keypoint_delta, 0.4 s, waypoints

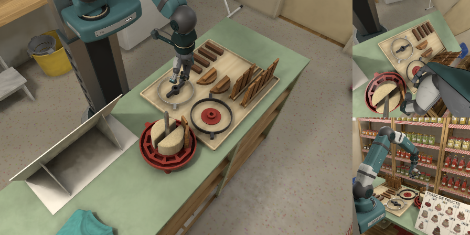R 3 709 619, -26 78 -56, 45 62 65, 19, tips 17 23 106, 17 70 107, 6 44 74. Base. Camera 992, 0 83 56, 100 0 0

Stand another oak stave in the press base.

R574524582578496476550502494t500496500i500503500m500499499 B500500501
